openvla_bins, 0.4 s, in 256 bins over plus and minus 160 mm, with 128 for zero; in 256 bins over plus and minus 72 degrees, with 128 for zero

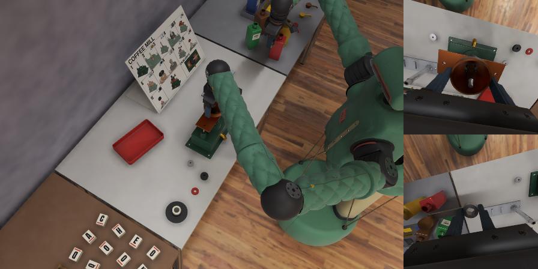R 308 -411 1586, -4 51 86, -51 73 -46, 34. L 48 -113 1427, -4 51 86, -51 73 -45, 85. Camera 1384, 4 -51 -86

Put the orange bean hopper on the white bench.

128 128 128 128 128 128 1 129 115 105 128 128 128 172
